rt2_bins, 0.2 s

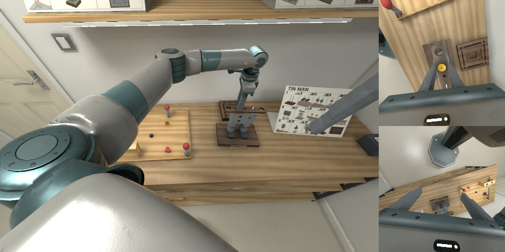R 410 -108 1360, -4 19 -98, -26 95 20, 128. L 739 176 1036, 0 0 -100, 87 50 0, 36. Base. Head 36 51. Camera 119 45 1583, 50 37 -78, 59 -81 0

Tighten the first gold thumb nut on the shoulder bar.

0 128 128 128 128 128 128 0 128 128 128 128 128 45 209 128 128 128 128 128
